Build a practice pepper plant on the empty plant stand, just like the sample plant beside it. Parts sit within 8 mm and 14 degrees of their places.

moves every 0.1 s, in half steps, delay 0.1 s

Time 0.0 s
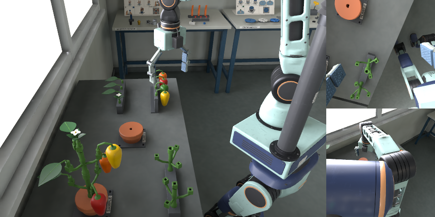C535 R507616472500600500579500561138e588519449

hold
B501499502
B502496506
B504493512
B506489518
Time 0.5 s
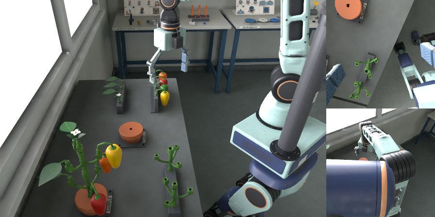C535 R507616472500600500578500562138e588519450

B508485524
B510481529
B512479534
B514476539
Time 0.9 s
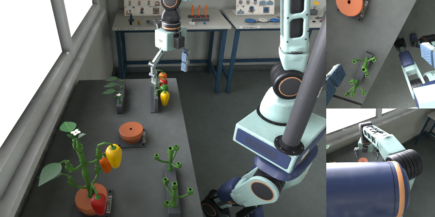C535 R508616471500600500574500568138e590519455

B516473544
B518470549
B519468552
B520466555
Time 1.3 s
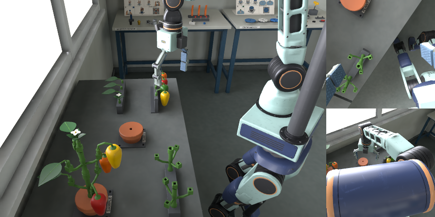C535 R509616470500600500564500577138e592519464

B520466557
B522464559
B523463561
B523463561
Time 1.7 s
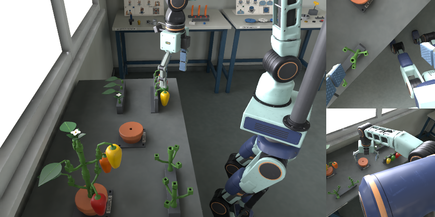C535 R511616469500600500547500588138e594519481

B522463562
B523462563
B522463560
B522464560
